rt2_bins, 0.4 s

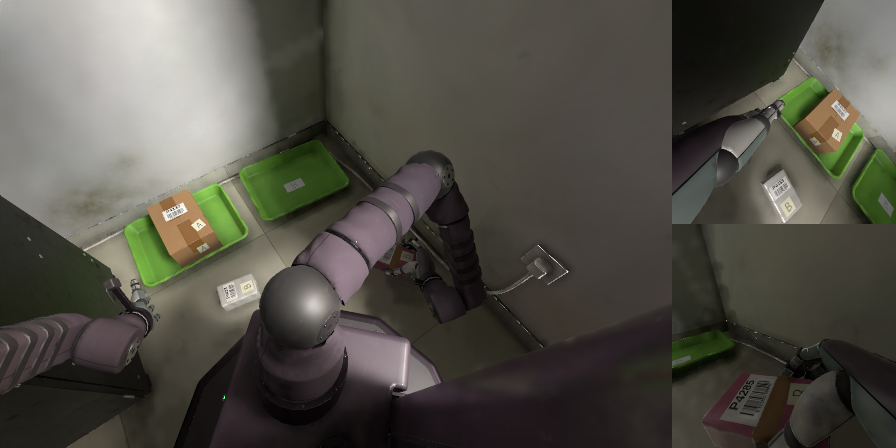R -120 -531 108, 62 -30 -72, -29 -95 15, 86, tips 16 -10 141, 20 91 141, 4 90 141, -13 90 136, -28 107 120. L 410 -271 292, -27 -79 -55, -81 -12 58, 32, tips 61 -118 83, 27 -159 110, 4 -171 116, -18 -161 111, -41 -134 99. Camera -17 -69 1032, 10 -51 -85, -98 -19 0

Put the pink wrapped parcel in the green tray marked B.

0 130 126 128 128 128 128 97 127 128 128 128 128 128 128 128 128 128 128 128 128 128 128 128 128 128 128 128 128 185 128 128 128 128 128 128 128 128 128 128 128 128 128 128 128
